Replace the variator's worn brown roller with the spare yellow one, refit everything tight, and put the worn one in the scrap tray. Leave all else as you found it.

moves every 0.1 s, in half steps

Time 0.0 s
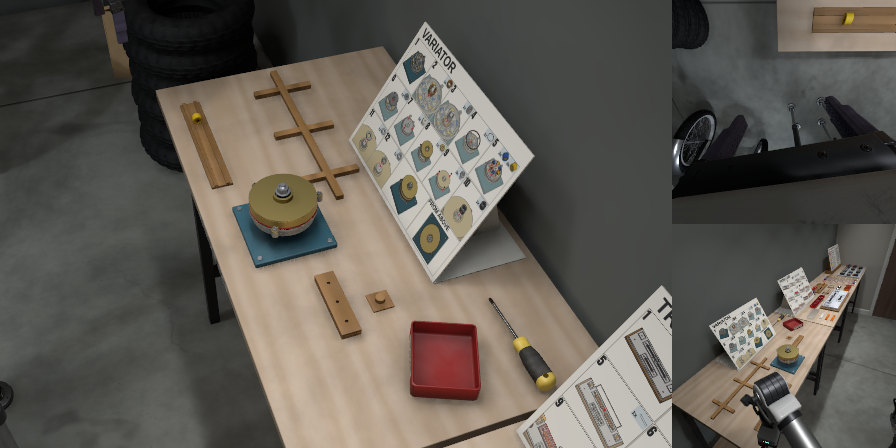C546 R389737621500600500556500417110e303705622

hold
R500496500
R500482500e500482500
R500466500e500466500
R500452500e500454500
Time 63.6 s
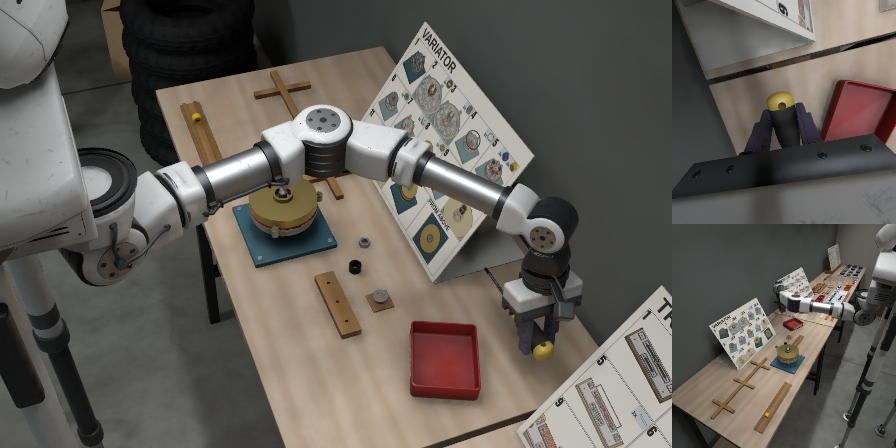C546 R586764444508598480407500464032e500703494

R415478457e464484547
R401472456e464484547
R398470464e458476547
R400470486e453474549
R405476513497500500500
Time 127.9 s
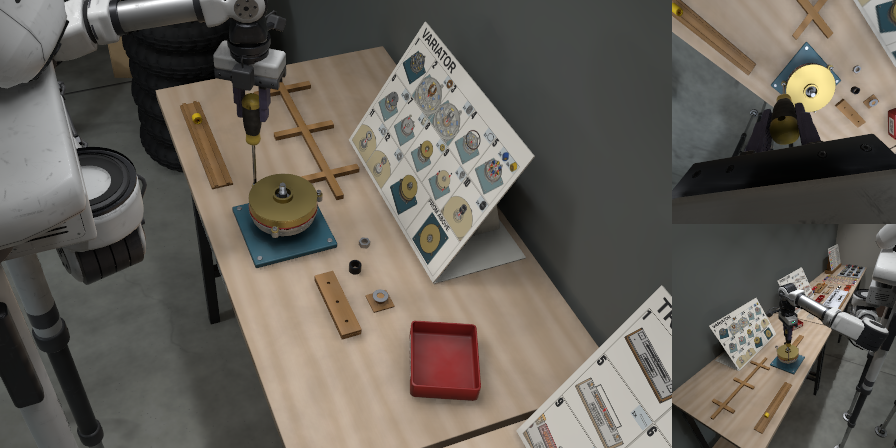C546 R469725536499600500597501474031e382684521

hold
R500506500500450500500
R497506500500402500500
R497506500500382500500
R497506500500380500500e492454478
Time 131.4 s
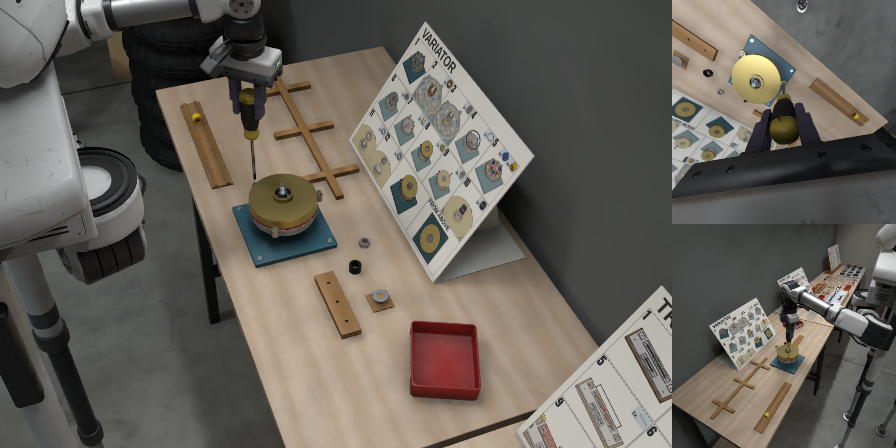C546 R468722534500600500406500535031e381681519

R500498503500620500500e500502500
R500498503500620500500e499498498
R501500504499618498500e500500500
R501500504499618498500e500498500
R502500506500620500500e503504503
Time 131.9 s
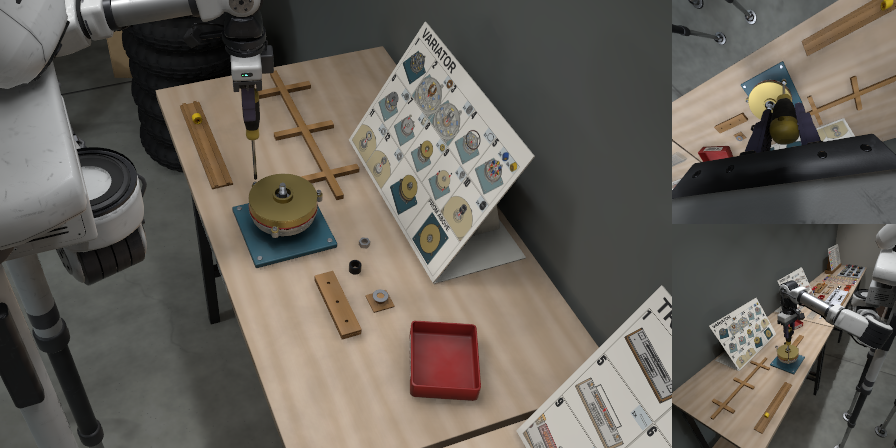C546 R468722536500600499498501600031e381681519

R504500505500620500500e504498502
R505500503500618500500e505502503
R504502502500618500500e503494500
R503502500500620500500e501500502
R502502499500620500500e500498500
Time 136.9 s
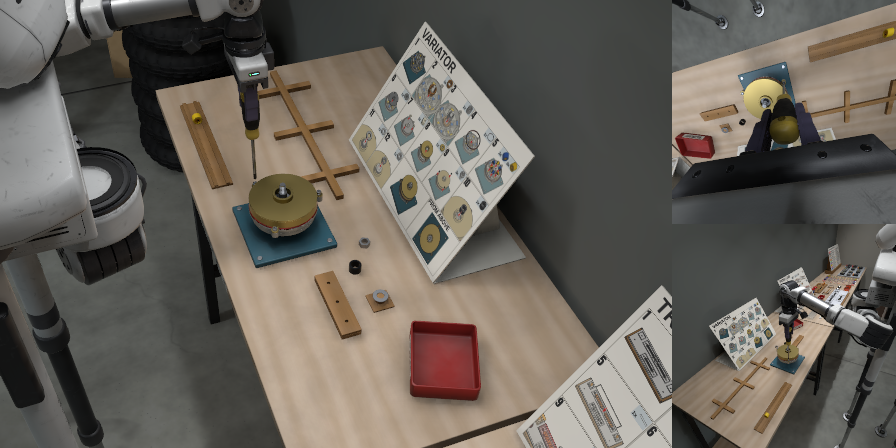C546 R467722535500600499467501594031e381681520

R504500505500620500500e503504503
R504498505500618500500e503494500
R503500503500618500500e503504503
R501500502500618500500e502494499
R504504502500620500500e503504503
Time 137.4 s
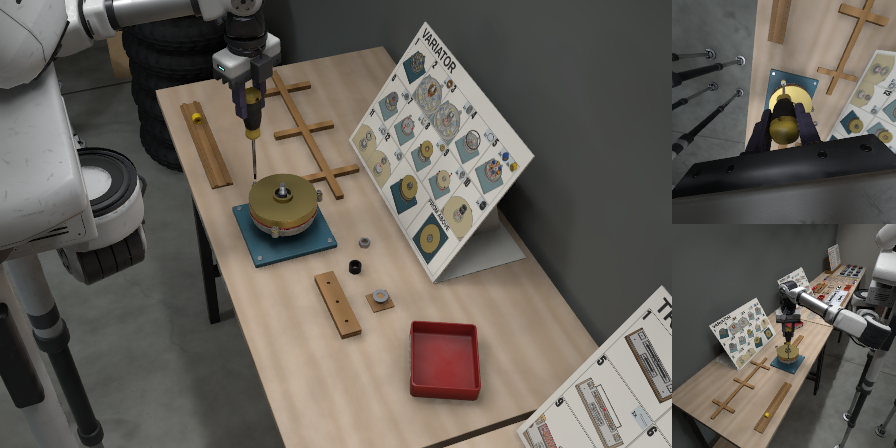C546 R468722536500600500576500566031e381681520

R506502500500620500500e503494500
R504502499500620500500e503504503
R503504497500610500500e504508505
R503512497500570500500
R502518499500528500500
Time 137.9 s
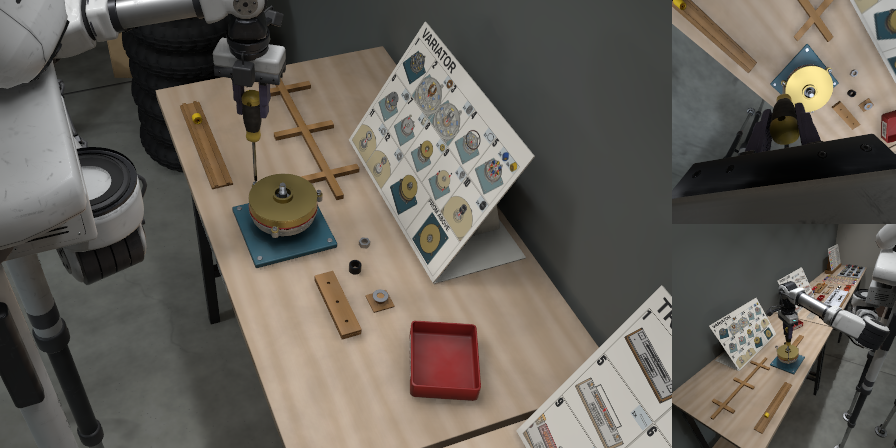C546 R470724536500600500597500477031e382683521

Re500502500
R502506499
hold
hold
R500504500500450500500
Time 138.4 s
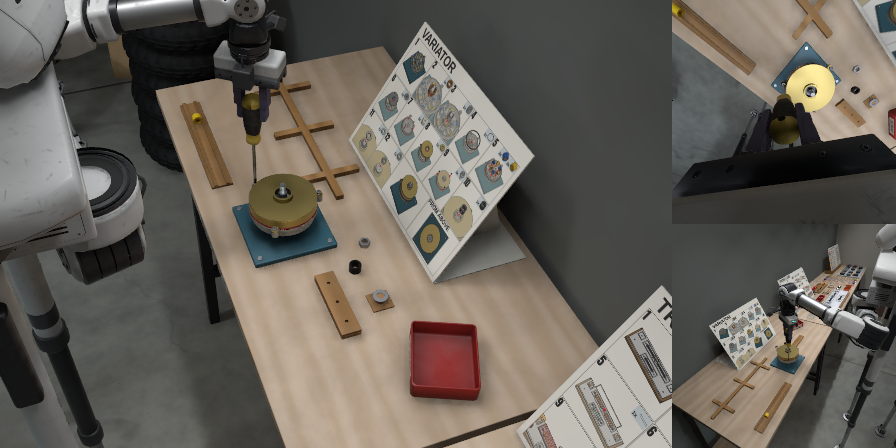C546 R470725536499600500597501474031e382683521

R498502501500402500500
R497502500499382498500
R497502500499380498500e493454477
R499502498499380498500e494476487
R499504498499380498500e496488493
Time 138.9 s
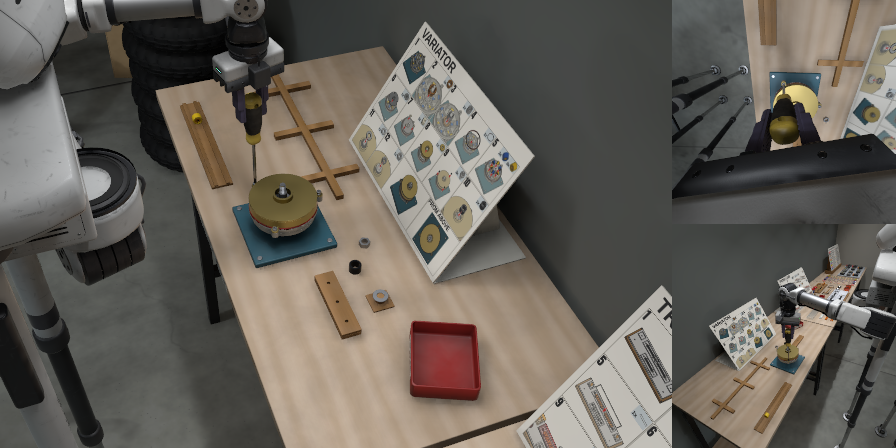C546 R469725536499600500581501558031e381673517

R499504498500380497500e493504498
R497504497500380497500e492502497
R499504498500380497500e493512501
R502504499500382497500e495502497
R502506499502382499500e498508501
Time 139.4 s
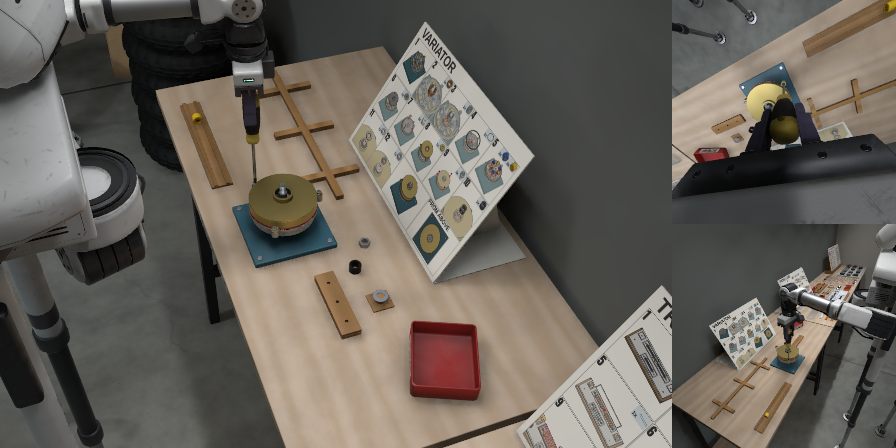C546 R468725536499600499475500597031e380673516

R500504497502380499500e494506500
R500504497502380499500e496508501
R500504497502380499500e495498497
R502504499502382499500e499500498
R502504499502382499500e498506501
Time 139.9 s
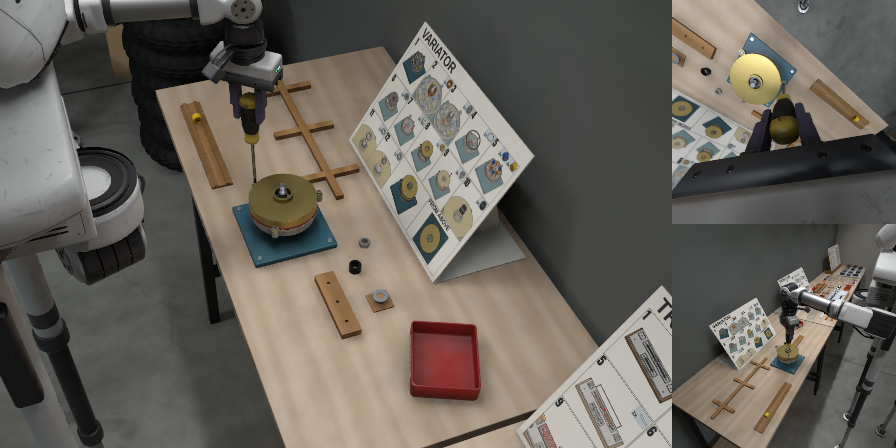C546 R468725534500600500403500523031e380673516

R503504500500380500500e501502502
R503504500500380500500e501502502
R503506500501380502500e503496500
R504506502501382502500e504498502
R504506502501382502500e507496502
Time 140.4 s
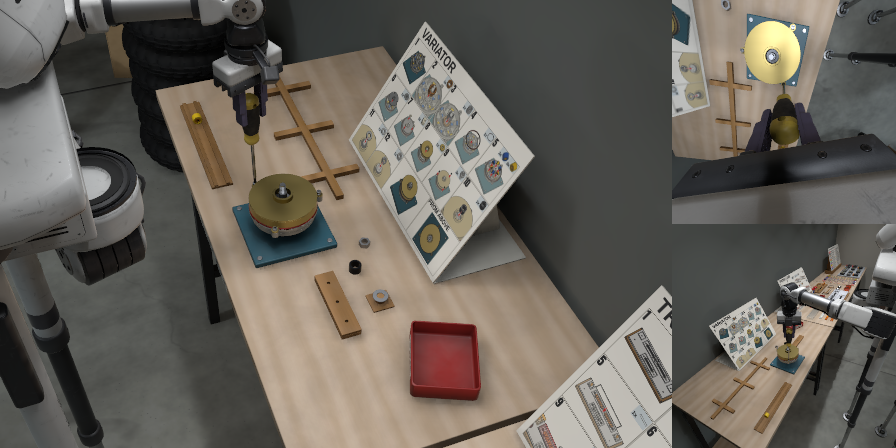C546 R469725534501600500435500424031e380673516

R504504502500388500500e506494500
R503492500500428500500
R502482499500480500500e502496499
R500482497500544500500e502520509
R497492497500592500500
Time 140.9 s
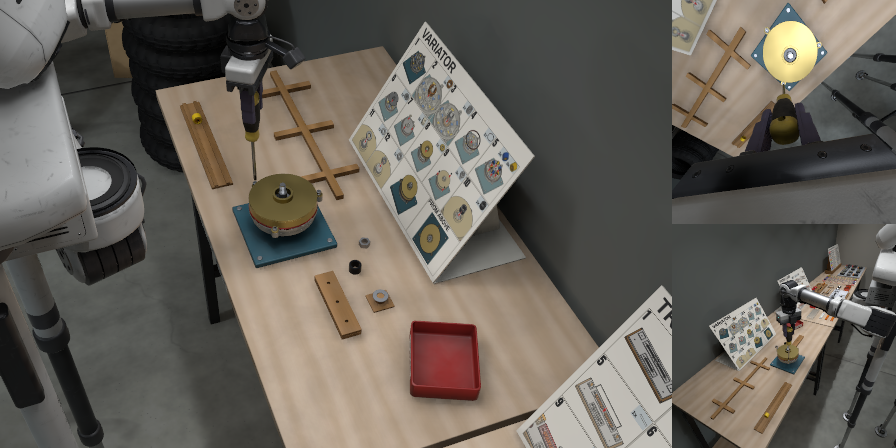C546 R470722534500600500477500403031e381673517

R496500498500614500500
R496502498500620500500
R496500501500620500500e498518507
R496498501500618500500
R496498501500618500500e497496497
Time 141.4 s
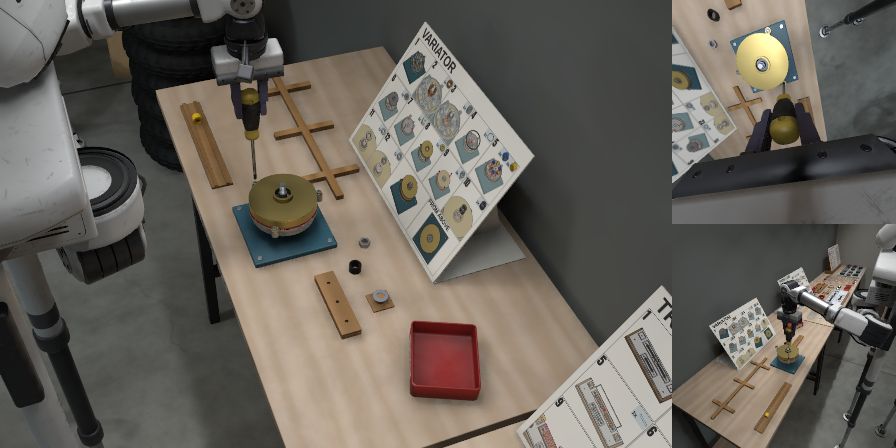C546 R468722534500600500402500481031e381681520

R497500503500620500500e499500498
R497498505502618499500e496494495
R498500504502618499500e498508501
R498500504500620500500e499496498
R500500503500620500500e503506503
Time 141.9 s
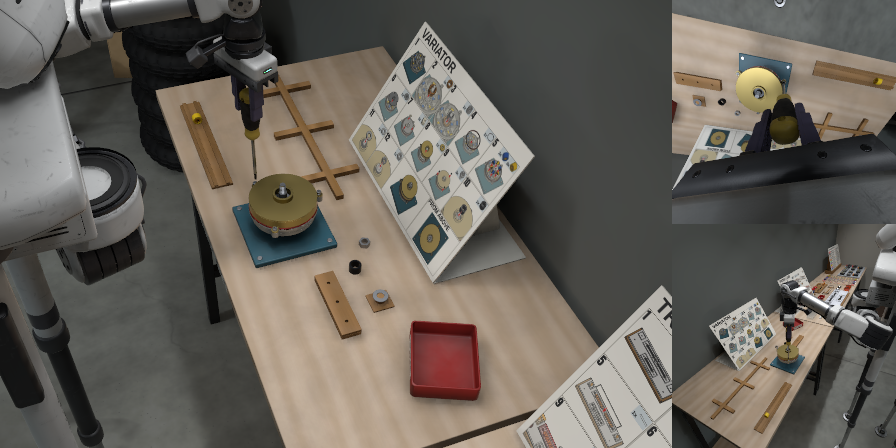C546 R468722535500600500438501579031e380681519

R501500504500618500500e502494499
R501500504500618500500e503506503
R501498504500620500500e503496500
R503500503500620500500e503504503
R503500503500618500500e502492499
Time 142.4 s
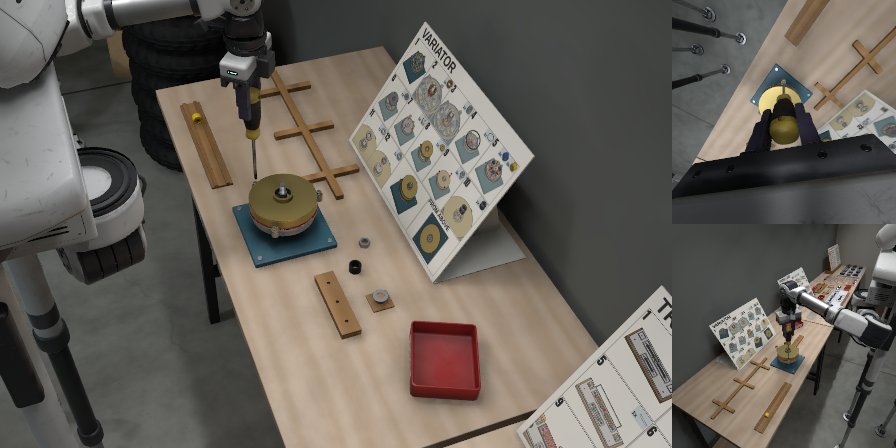C546 R468722536500600500541500591031e381681520

R504502502500618500500e505502503
R504502502500618500500e503494500
R504502499500620500500e503504503
R503500497500620500500e503496500
R505502496500612500500e503504503
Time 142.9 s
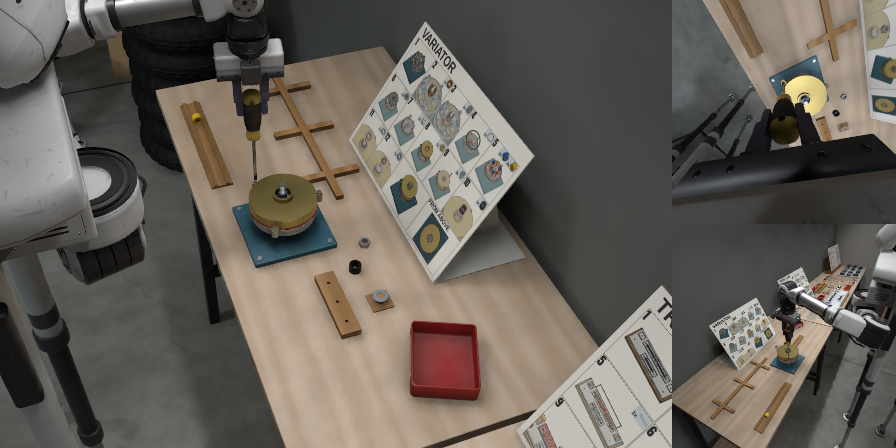C546 R469722536500600500600500505031e382681520

R504510499500570500500
R502518499500526500500
R500514500
hold
hold
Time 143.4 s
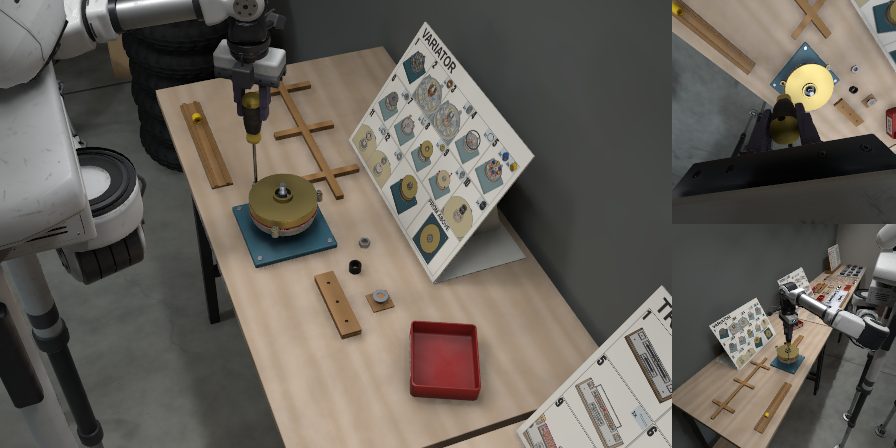C546 R470724536500600500597500474031e382683521

R501502502
R501496502
R501494502
hold
R498502501
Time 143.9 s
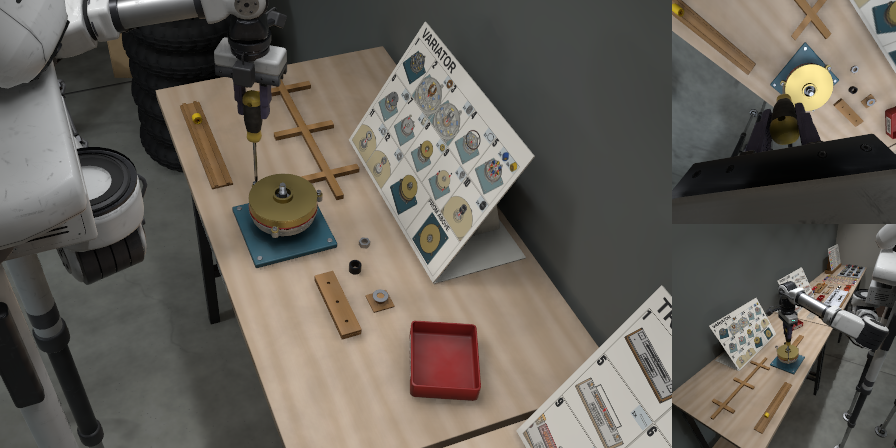C546 R470723536500600500597500475031e382682521

R498508501
R498510501
R500508500
hold
hold
hold
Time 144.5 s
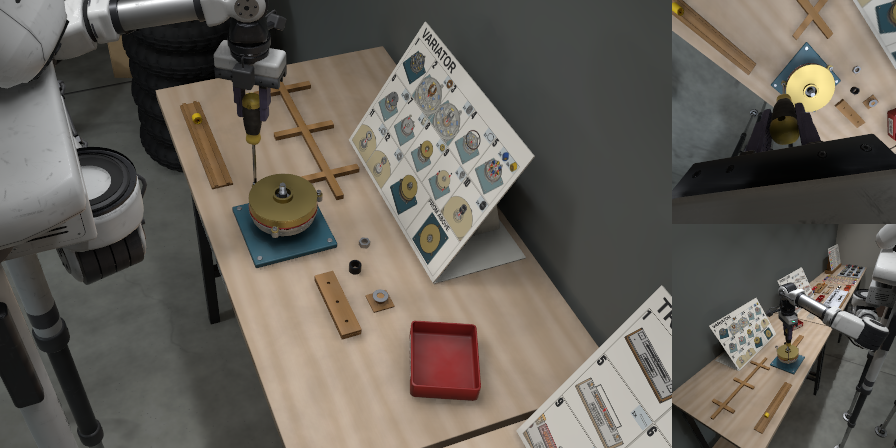C546 R470725536499600500597501475031e382683521

R500504500500452500500
R500504500500404500500
R499504498499382498500
R497504500500380497500e490456477
R497504497500380497500e491468481
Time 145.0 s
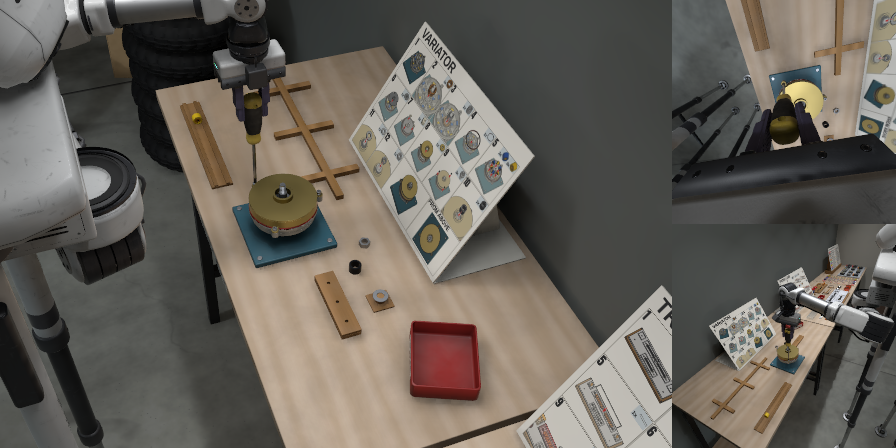C546 R469724536499600500587501549031e381675518

R497506497499380498500e495488491
R499506498499380498500e494508500
R499504498500380497500e493504498
R497504497500380497500e492508499
R497504497500380497500e492498494
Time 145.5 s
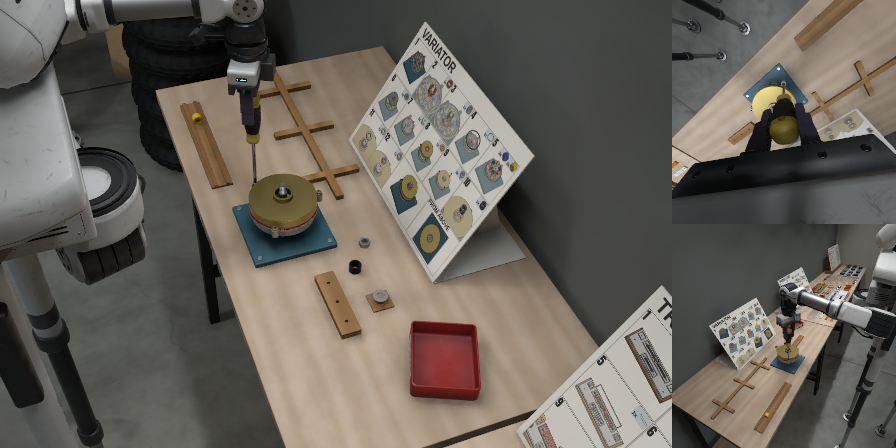C546 R468724536499600500497500600031e380673516

R499504498500380497500e495504497
R500504497502378499500e497498497
R500504497500378500500e497508503
R500504497500380500500e498504501
R503504497500380500500e500506503
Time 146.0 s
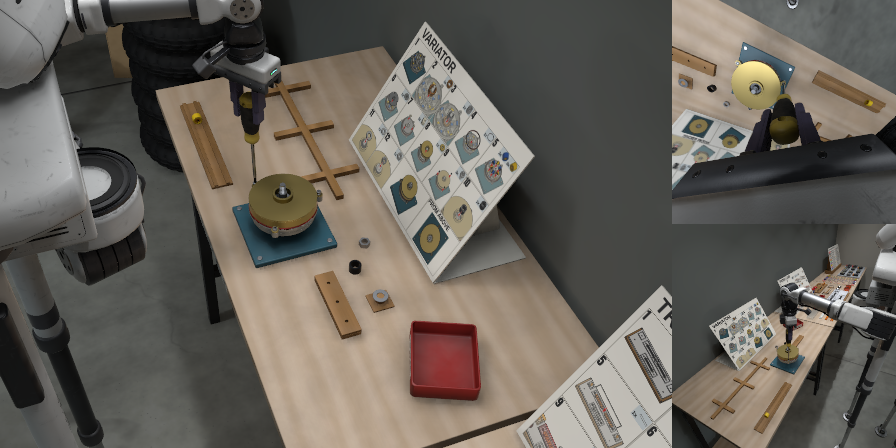C546 R468724535500600499410501544031e380674516

R503506497501380502500e502496499
R503506497501380502500e501500502
R504506499500380500500e501506504
R503506500500380500500e501500502
R503506500500380500500e500500500
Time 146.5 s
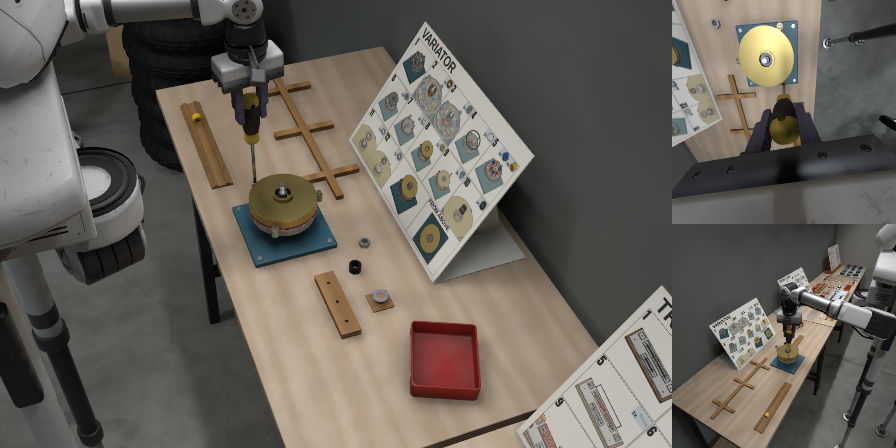C546 R469724534500600500419500441031e380673516

R503504500500378500500e503498500
R503504503500386500500
R501504502500428500500
R500504500500472500500
hold
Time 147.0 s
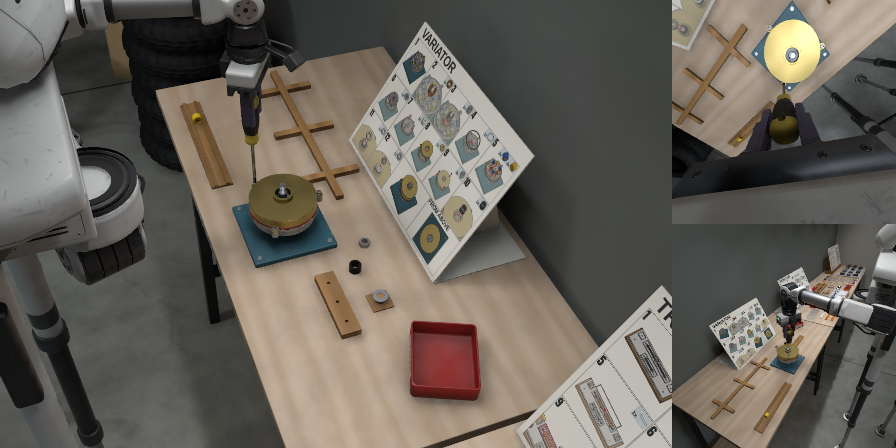C546 R469724534500600501482501402031e381670515

hold
R501492502e502510506
R501482502500508500500e502516509
R499476498500548500500e502524511
R496476495500590500500e500534516
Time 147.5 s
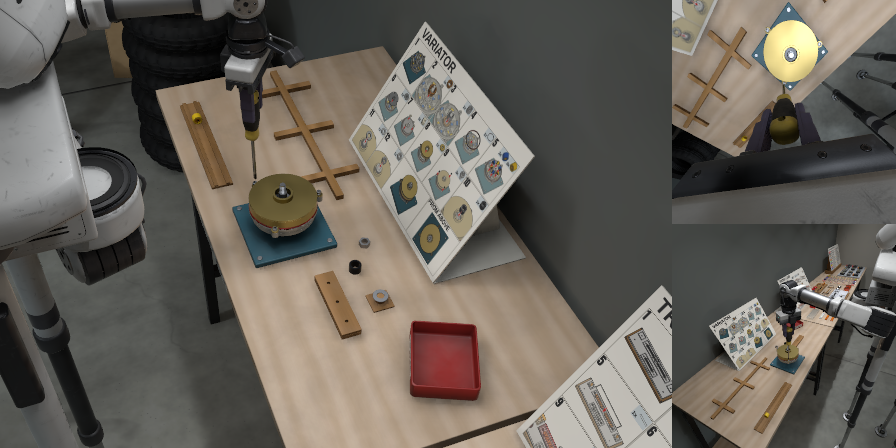C546 R469722535500600501477501403031e381673516

R496480495500612500500
R499484496500616500500
R499490493501616502500e506520510
R499498487501616502500e502496499
R503500479500618500500e502496499
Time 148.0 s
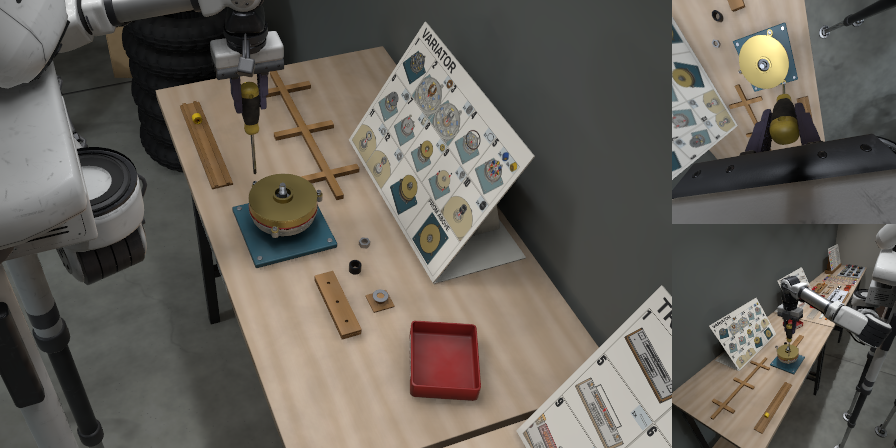C546 R469718532500600501402500479031e382679519

R507500475500618500500e502494499
R509498471500616500500e507502505
R511498467500616500500e507496502
R514498464498616501500e512502508
R517498464498618501500e517494507
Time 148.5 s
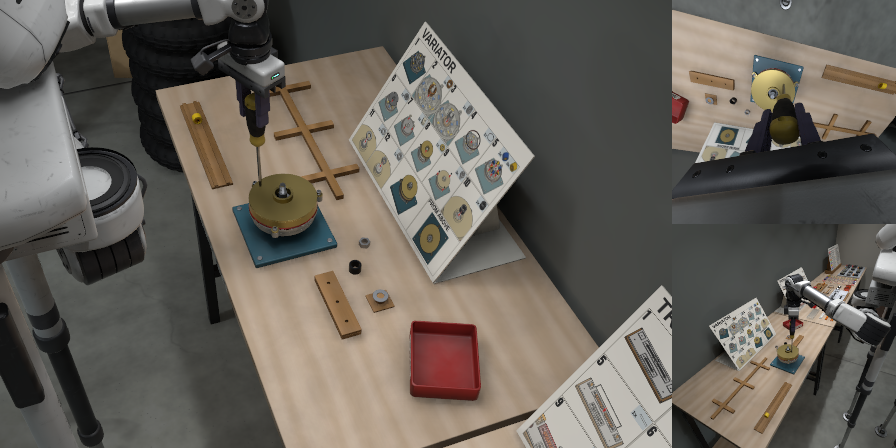C546 R471718525500600500435500576031e383679520

R518502463499618498500e516504510
R517502462499616498500e514498507
R518500463500616500500e520504511
R520498465500616500500e521496509
R518500466500616500500e523504512
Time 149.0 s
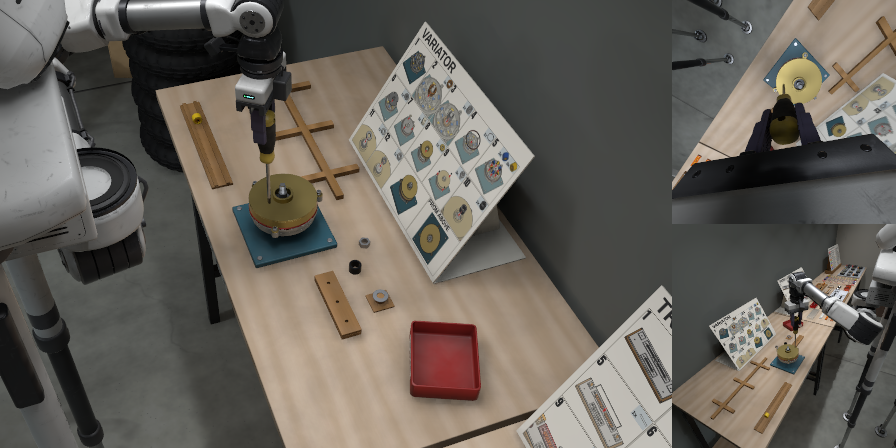C546 R476718515500600500536500593031e388679523

R515500468500618500500e521498509
R513502473500618500500e519498507
R512502477500616500500e517502507
R510504484500616500500e512502505
R509508489500616500500e514512509
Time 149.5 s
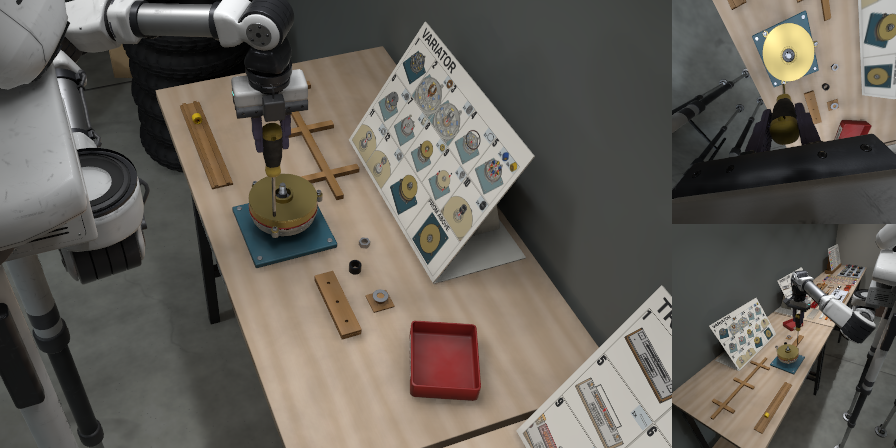C546 R480718508500600500597500523031e393679525

R508512493500616500500e508506506
R503512495500618500500e504508505
R500512497500618500500e501506502
R500510497500616500500e499498498
R500510497500616500500e505510503
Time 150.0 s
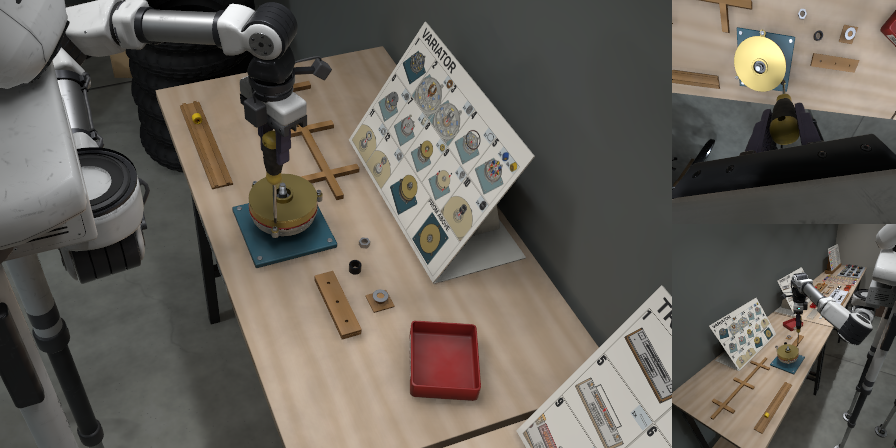C546 R481722507500600500559500419031e394681526

R499510496500610500500e510534512
R499514498500570500500
R500516500501526502500
R498514501
R498508501500500500500
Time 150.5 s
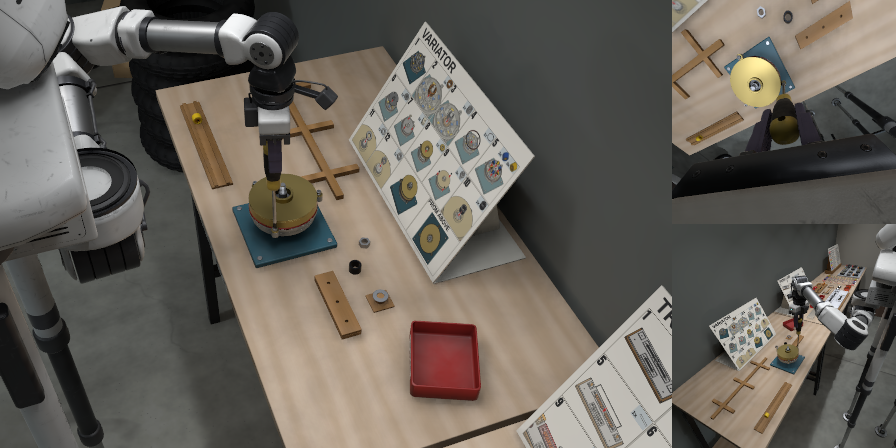C546 R481725506500600501510501400031e395687528

R498504501
hold
hold
R498504501500452500500
R498504504500404500500
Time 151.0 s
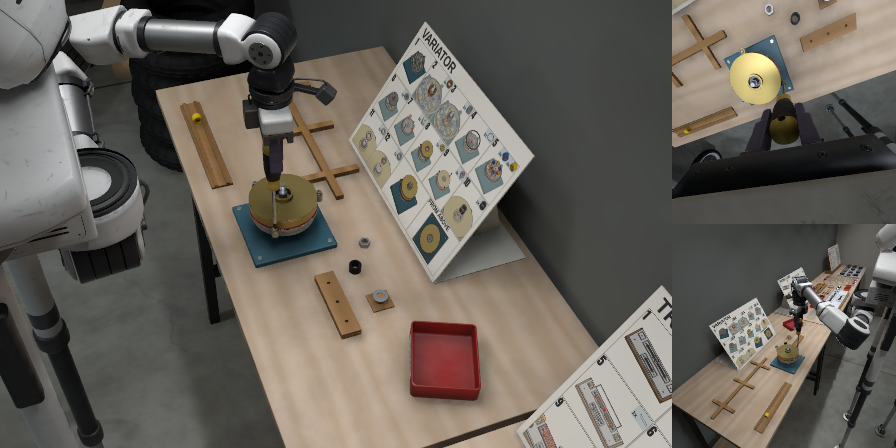C546 R480725507500600500532500405031e394686527

R498504504500382500500e483444478
R500502503501382502500
R498504501501382502500
R498504501500382500500e494474487
R498502501500382500500e496494495
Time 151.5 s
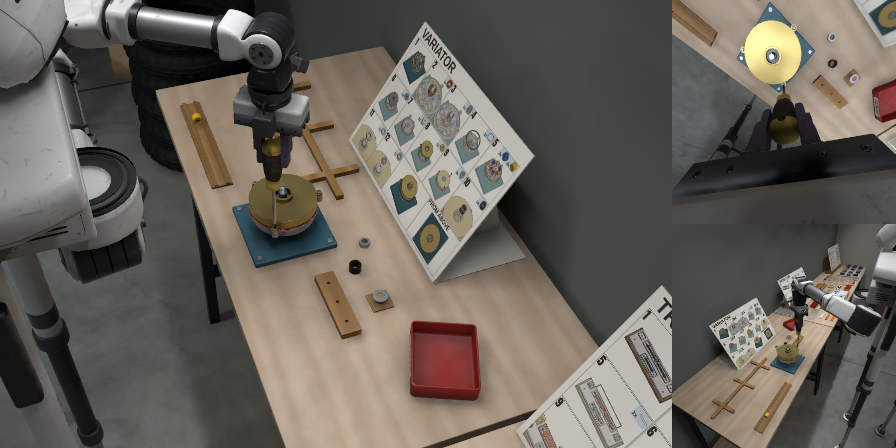C546 R480725507500600501599500484031e391673522

R498502501498382501500e499498498
R498504501499382498500e498508501
R497504500499382498500e497506500
R499504498499382498500e496502498
R499504498499382498500e496502498
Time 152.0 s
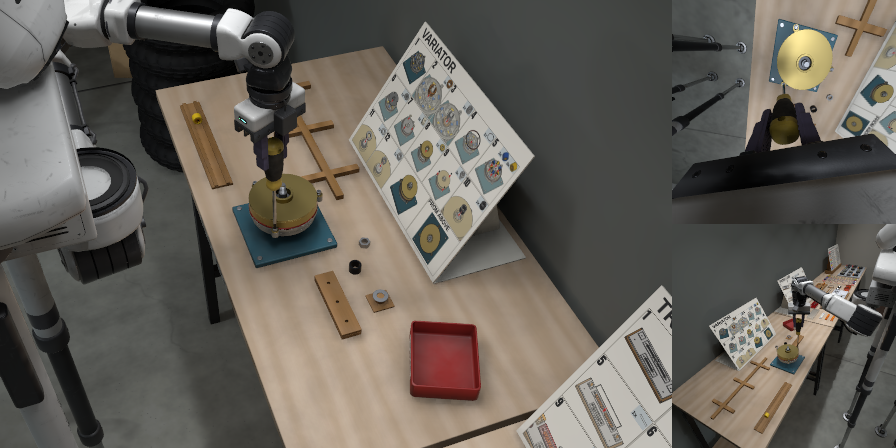C546 R479725508499600500561501579031e391673521

R500504497500382497500e496502498
R500504497500382497500e496508501
R502504499500382497500e496506501
R502504499500382497500e496502498
R502504499500382497500e498508501
